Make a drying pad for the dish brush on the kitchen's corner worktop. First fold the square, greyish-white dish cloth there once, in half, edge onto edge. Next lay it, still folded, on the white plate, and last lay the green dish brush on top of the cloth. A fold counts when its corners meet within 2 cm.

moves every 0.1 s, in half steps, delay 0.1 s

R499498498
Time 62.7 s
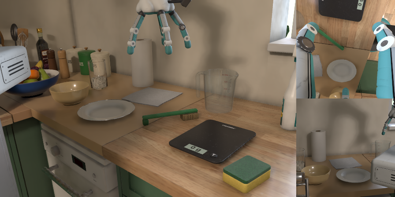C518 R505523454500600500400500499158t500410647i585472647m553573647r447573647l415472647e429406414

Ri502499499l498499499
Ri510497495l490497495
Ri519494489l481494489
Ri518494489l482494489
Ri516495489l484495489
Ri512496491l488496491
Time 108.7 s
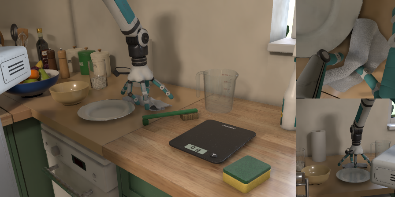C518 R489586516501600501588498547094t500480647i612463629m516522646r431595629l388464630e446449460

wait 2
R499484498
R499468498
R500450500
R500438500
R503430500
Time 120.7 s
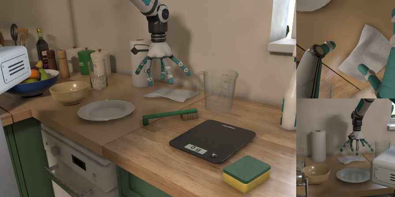C518 R509566525500600500581500559111t500459653i611464630m519527648r431594630l389464629e451453458

Rt500511496
Rt500510495
R499500498
R505508504502500499500
R513522511505500497500
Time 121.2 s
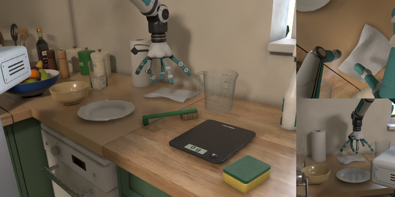C518 R509567526500600500581500559099t500473647i611464630m516522646r431595629l389464629e451454459

R524540520508500494500
R530554525508500494500
R528556522508500494500
R518554514507500495500
R507544507
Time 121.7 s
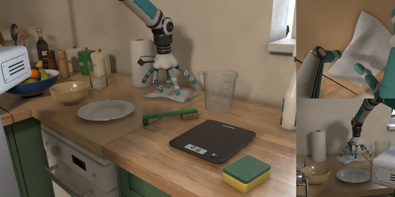C518 R516581532504600506580493559098t500473647i611464630m516522646r431595629l389464629e455467461

R501536502
R499528498
R499522498
R499512498
hold
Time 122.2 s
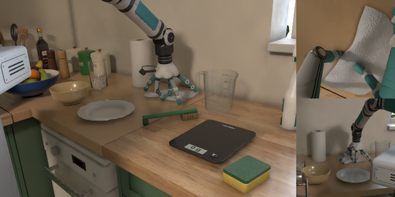C518 R517588532505600507580492559098t500473647i611464630m516521646r431595629l389464629e456473462

hold
Rt500501499
Rm495493501
Rt500513501
Rm495493500
Rm495493500
R497506495m495493500
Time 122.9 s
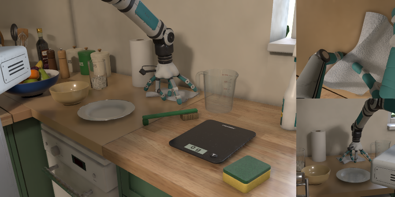C518 R517588533505600508580491559089t500482649i611464630m513518648r431595629l389464629e456473462

Rm494493499
Rm493491497
Rm492490496
Rm492490496
Rm494492496
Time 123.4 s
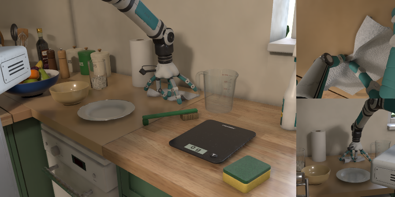C518 R517588533505600508580491559081t500485648i611464630m508511648r431595629l389464629e456473462

hold
hold
hold
hold
R494494492
R493482490
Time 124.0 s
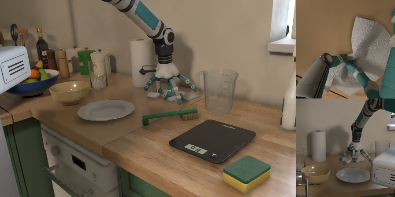C518 R517588533505600508580491559079t500485648i611464630m505509647r431595629l389464629e455472462

R493466490
R494450492
R494446492
R493448493
R493460493
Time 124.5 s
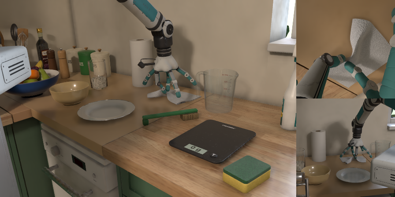C518 R516578531505600507580492559075t500486648i611464630m503505644r431595629l389464629e454462460

R495470493
R498484497
R499492498
hold
hold
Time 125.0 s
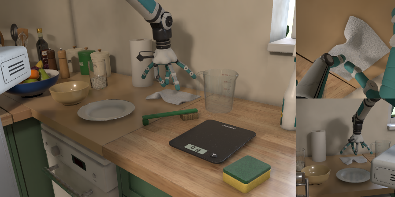C518 R515573530505600507580492559075t500486648i611464630m503504644r431595629l389464629e453459460

hold
hold
hold
R496496498
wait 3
Rt500489499m505507501
Rt500488499
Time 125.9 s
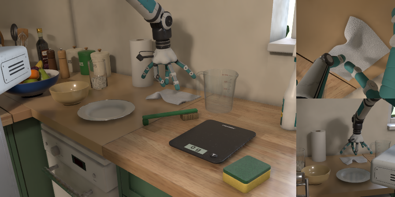C518 R515573530505600507580492559077t500484648i611464630m503505644r431595629l389464629e453459459

Rm505507501
Rm505507501
Rt500498500m506507501
Rm506508501
Rm506508502
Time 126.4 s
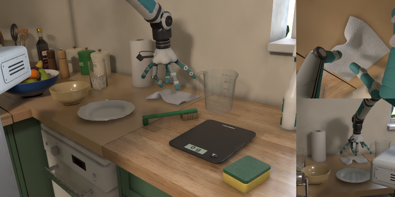C518 R515573530505600507580492559093t500474647i611464630m512516645r431595629l389464629e453459459

hold
hold
R502510489502506499500m501501500
R507522478502512499500
R509538471502518499500
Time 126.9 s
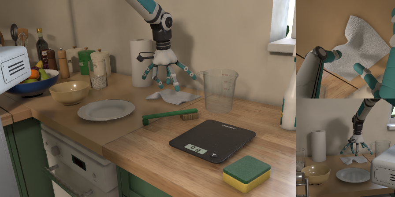C518 R515574529505600507582491557097t500473647i611464630m515521647r431595629l389464629e453459459

R509548471502518499500
R505548479502512499500
R502540489502506499500
R499532496
R498524497
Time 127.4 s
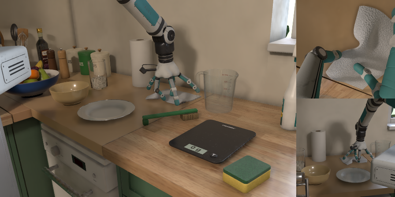C518 R518587524507599508588490547097t500473647i611464630m515521647r431595629l389464629e456465459

R497510500
R496504498
hold
hold
Rm495493500
Rt500508500m492489496
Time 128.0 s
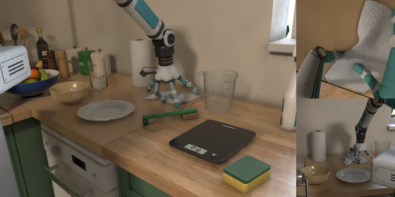C518 R518588524507599508588490547096t500474647i611464630m515520646r431595629l389464629e457466459

Rt500513501m492489496
Rm491488494
Rm492488494
Rm493488493
Rm493489493
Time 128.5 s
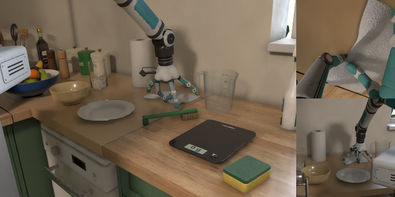C518 R517588524507599508588490547076t500486648i611464630m503505640r431595629l389464629e457466459

Rm493489492
Rm494490493
hold
hold
hold
R498486497t500476498i502499500m520526511r537449521l499499500
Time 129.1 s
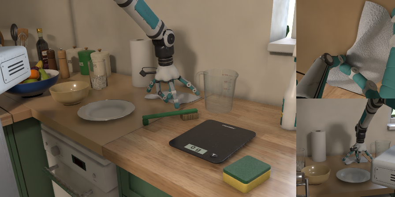C518 R517588524507599508588490547075t500486648i611464630m496496634r431595629l389464629e457466459

R498466497499498498500t500472497m524532512r544439519
R490446493499490498500t500479498
R476438487499480498500t500495500r522469498
R467444484497470500500t500503501
R463456482497466500500m502502501
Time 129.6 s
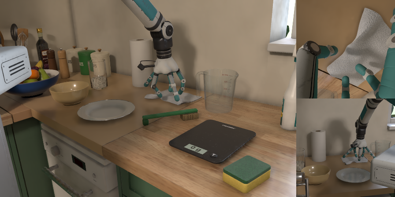C518 R515578523507599508582490556059t500462646i613463629m519527646r476533648l387463629e453454457

R468468483497470500500
R475476486497478500500
R486486490497488500500
hold
R499498498
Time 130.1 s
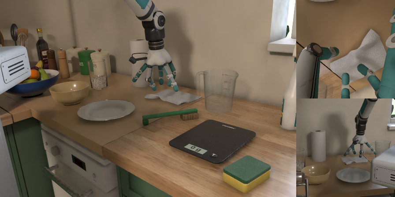C518 R508571520506600507569491572055t500465646i612463629m521528647r479529647l387463629e450447455

hold
hold
hold
R506508508
R517522520502500499500
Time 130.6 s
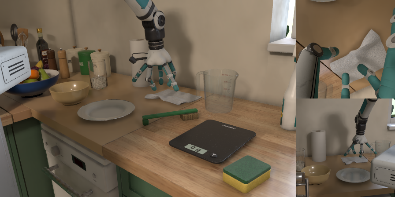C518 R509572521506600507569491572055t500465646i612463629m521528647r479529647l387463629e451448456

R526540533503500498500
R531552537505500497500
R523554528
R513546515
R503534505
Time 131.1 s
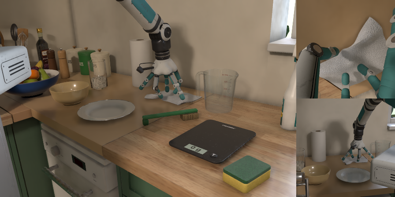C518 R516585528507599508569489572055t500465646i612463629m521528647r479529647l387463629e455464460

R499526498
hold
R499504498
hold
hold
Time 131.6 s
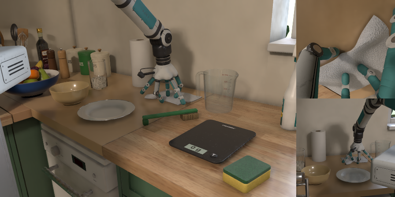C518 R516588529508599509569488572054t500465646i612463629m521528647r479529647l387463629e455467461

Rt500502501m497497500r502497500
Rt500504501m497496500r503496500
Rm496496500r503496500
Rt500505500m496495500r503496500
Rt500505500m496495500r503496500
Rt500505500m496495500r504495500
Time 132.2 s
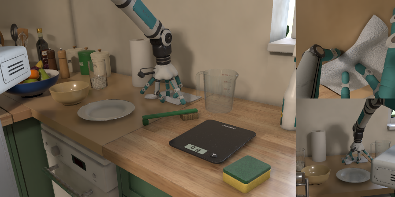C518 R516588529508599509569488572043t500471647i612463629m517523647r482524647l387463629e455467461

Rt500505500m496495499
Rt500505500m496494499r504495499
Rt500505500m495494499r505495499
Rt500505500m495495499r502499499
R495504496500500500500t500505500m495495499
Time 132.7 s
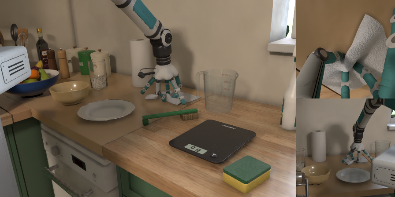C518 R516588529508599509569487571032t500478647i612463629m515518648r483521648l387463629e455467461

Rt500505500m494495499
Rt500506500m497499499
Rt500506500
Rt500506499
Rt500507499
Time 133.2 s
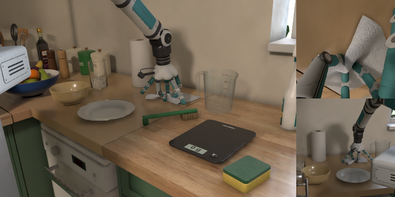C518 R516588529509599510569487571028t500485647i612463629m514517648r483522647l387463629e455467461

Rt500507499
hold
Rt500507499
Rt500507499r501499500
Rt500504498m497498498r502499499
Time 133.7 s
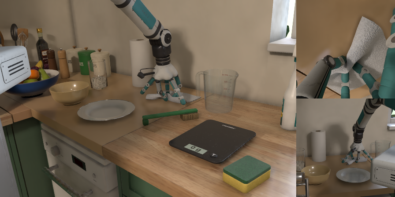C518 R516588529509599510569487571025t500491648i612463629m514518648r483523647l387463629e455467461

Rt500515490i498501502m490487493r509489494l502501502
Rt500527480i494502505m484478485r516479487l505502505
Rt500532472m480473478r520473481l506502505
Rt500527476i494502505m481476480r518478483l506502505
R497502495i494502505r517480484l506502505
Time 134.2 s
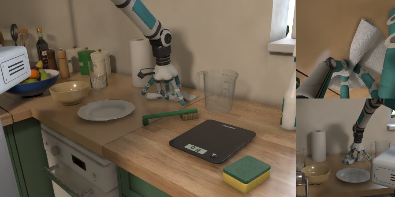C518 R516588529509599510569487571012t500498644i607465634m511515646r486515644l393465635e455467461

Ri494502505m482475480l506502505
Ri494502504l506502505
Ri494502504
Ri494502504
Ri493502504
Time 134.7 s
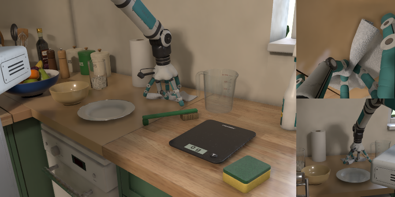C518 R516588529509599510569487571012t500498644i598468641m511515646r486515644l400468640e455467461

hold
hold
Ri496501502
hold
Ri497501501
Ri498501501
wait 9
R497496495
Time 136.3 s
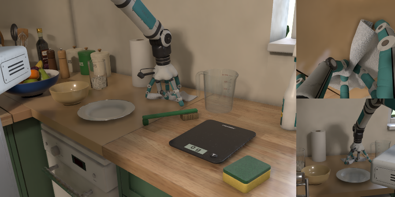C518 R516588529509599510569487571012t500498644i589471645m511515646r486515644l400468640e455467461

R495486496
R492472499
R490458500r516482485
R485450503498500501500
R477450506495502503500
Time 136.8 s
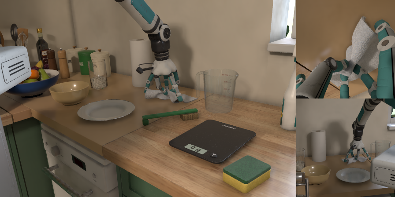C518 R514581529508599509569488571011t500498644i589471645m510516646r487514644l400468640e453460460

R471454511493506507500
R466462517491510509500
R466470517490510510500
R470480514491508509500
R481488508495506506500
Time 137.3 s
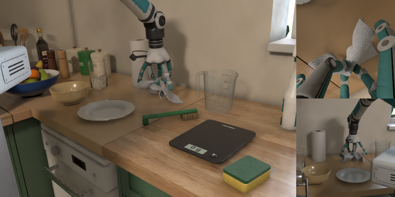C518 R506572533501600501574498567010t500498644i589471645m510516646r487513643l400468640e450459463

hold
hold
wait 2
R498496497
R500498500
R509502509502498499500
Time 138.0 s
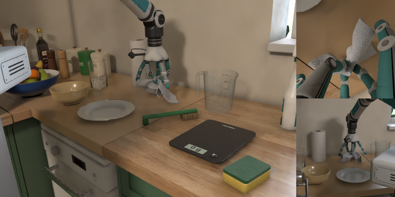C518 R505571534500600500575500566010t500498644i589471645m510516646r487513643l400468640e450460463

R519508516503496498500
R527514525504496495500
R533520528505496494500
R533526528507496493500
R531530527507498493500
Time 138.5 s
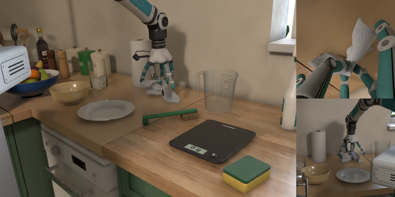C518 R512576540503600503573496568010t500498644i589471645m510516646r487513644l400468640e452473465

R529534526507500493500
R527536525509500491500
R521532519507500493500
R515524514505500494500
R506516505
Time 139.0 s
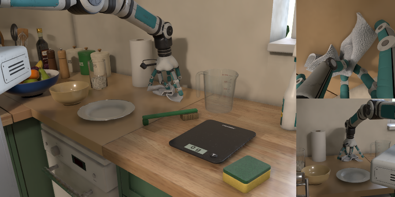C518 R519584547509599509572487568010t500498643i589471645m510516646r487514643l400468640e453490466

R500510500
hold
hold
hold
hold
R495492496
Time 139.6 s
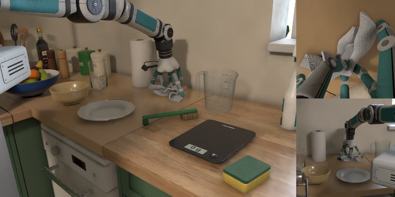C518 R520585548510599510572486568011t500498643i589471645m510516647r487514643l400468640e453492466

R494474495
R494452495
R493434493498500501500
R491422491
R490424490
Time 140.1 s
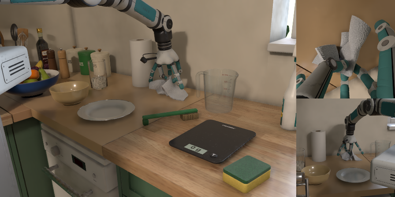C518 R519572547510599509572487568010t500498643i589471645m509516646r488513643l400468640e453477465

R484428484498500501500
R477442477498500504500
R465476468496500505500
R457514460495500506500
R454536456493500505500
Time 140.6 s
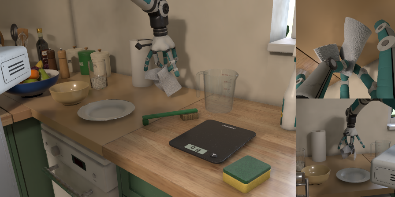C518 R512563540507600507572491568010t500498643i589471645m509516646r488513643l400468640e450460463

R455540458495500503500
R457542460
R457542460
R457542460498500501500
R457542460
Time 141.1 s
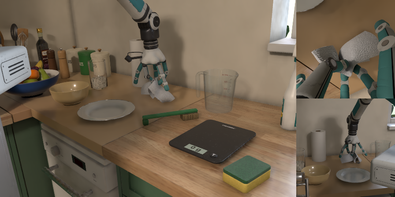C518 R501575530505600504573493568010t500498643i589471645m509516646r488513643l400468640e447453461

R455538458498500501500
R455534458
R464524467
R474516477
R485508486
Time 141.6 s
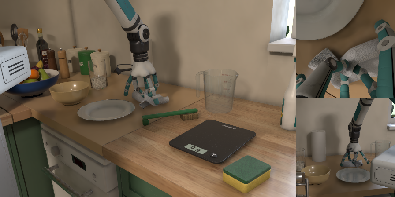C518 R492583521505600504573494568010t500498643i589471645m509516646r488513643l400468640e446449461

hold
hold
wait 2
R499504498t500521482i502499499m486478483r513487489l499500499
R499508498t500497496i511496494m498494494r502501498l495498496
R499506498t500467504i519494488m512514500r490518503l489496491
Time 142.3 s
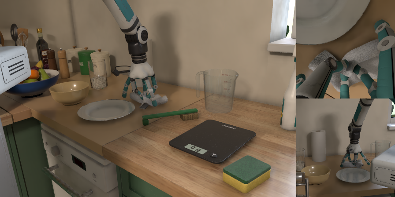C518 R491585520504600504573494568010t500498643i590471645m510516646r487513643l400468640e445449461

Rt500457504i516495490m517522501r486524504l489496491
Rt500460503i511496491m518525502r485526504
Rt500481500i507498494m510514501r491513502l495499496
Rt500495499i504499496m504505500r497504500
Rt500501500
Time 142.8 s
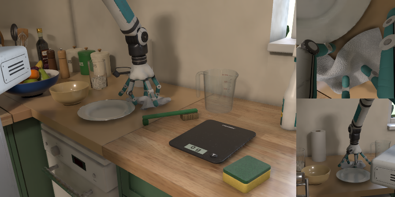C518 R491586520504600504573494568078t500453647i609465633m527538647r473538647l388464630e445450461

Ri503499497m500499500
R499494498
R499480498l498499498
R498466497
R498448494
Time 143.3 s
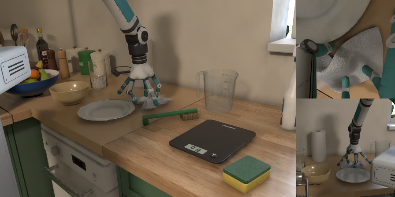C518 R491583520504600504573494568076t500454646i613463629m528537647r473538647l388464630e445447460

R497436492l500500499
R493424483
R487422472
R482422461
R479430453l500500501
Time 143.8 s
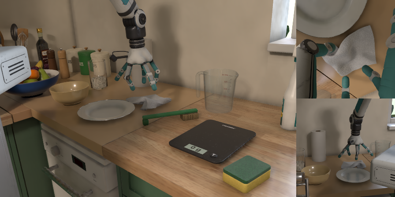C518 R489565516505600504573494568076t500454646i613463629m528537647r473538647l388464629e440432452

R482446461
R489466474l500500501
R494484487
R498494494
Rl499500499
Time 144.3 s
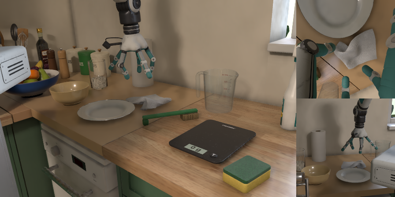C518 R486555509504600504573494568076t500454646i613463629m528537647r473538647l388464630e436425446

hold
R499498498501502502500
R498498504501510502500l498499498
R498500511500518500500
R496500518500528500500
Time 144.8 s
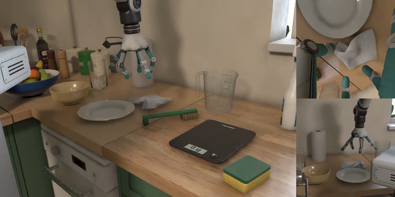C518 R486555509504600504575495566076t500454646i613463629m528537647r473538647l388464631e436425446

R495500521500534500500l500500499
R496500522500536500500
R496502522500538500500
R497502524500538500500l496499497
R496500522500536500500l496499496
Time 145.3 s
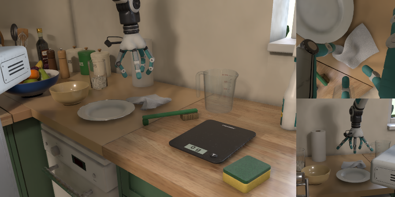C518 R485556515505600502591495540076t500454646i613463629m528537647r473538647l391465632e436428450

R496500522500536500500
R496500522502538499500l499499499
R496504522502538499500
R496504522500536500500
R496504522500536500500
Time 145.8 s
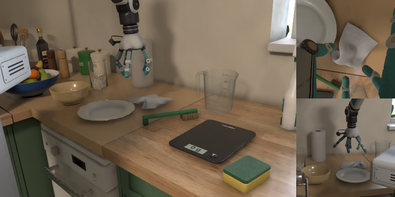C518 R484557523505600500600495503076t500454646i613463629m528537647r473538647l387463629e436433455

R496506522500538500500
R496506522500538500500
R497506524502536499500
R496508525502536499500
R495510523500536500500
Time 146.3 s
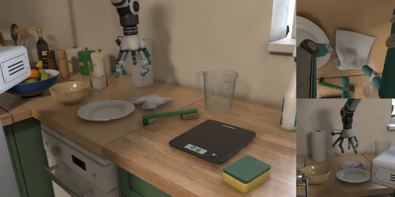C518 R484559529505600498595495469076t500454646i613463629m528537647r473538647l387463629e436439460

R497512524500538500500
R497512524499538498500
R497512524500536497500
R495512523502536499500
R495514523500536500500
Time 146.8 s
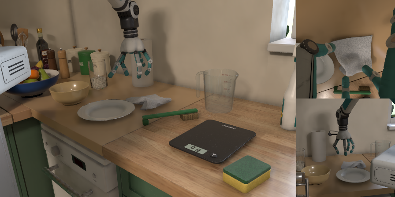C518 R483563536505600496578494438076t500454646i613463629m528537647r473538647l387463629e437446465

R497516524500536500500
R497518524500538500500
R497516524502536499500
R497514520500530497500
R498510514499522498500
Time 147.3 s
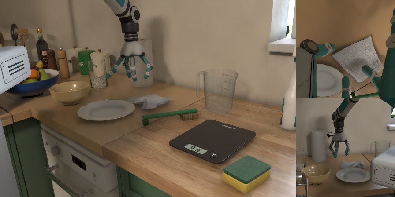C518 R482568543503600494553493415076t500454646i613463629m528537647r473538647l387463629e437455469

R496504505500512500500
hold
R499498498
hold
R499500498
